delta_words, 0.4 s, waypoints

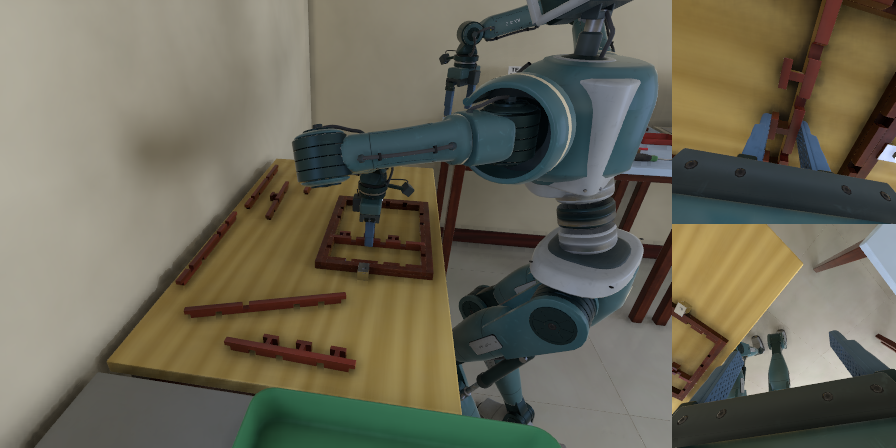R 377 299 1226, 0 100 0, 71 0 70, 110. L 86 531 847, -1 100 0, -17 0 -99, 33. Base. Camera 548, 0 50 86, 100 0 0

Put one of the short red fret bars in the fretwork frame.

R right 0 L open 17 B500500500
